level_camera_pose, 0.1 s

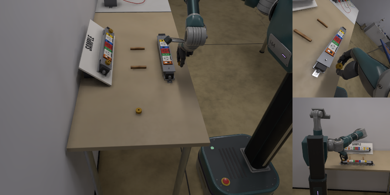R 175 661 906, 0 100 -1, -4 1 100, 17, tips 15 30 124, 24 63 126, 6 62 125, -10 41 57, -21 41 52. Base. Camera 744, 1 70 71, 100 -2 0
R544665477500600499496501600017t500500500i500500500m500500500r500500500l500500500 B500500500

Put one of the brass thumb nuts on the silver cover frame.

R540666492500600500469500595002t502519494i498489496m500491496l500501498
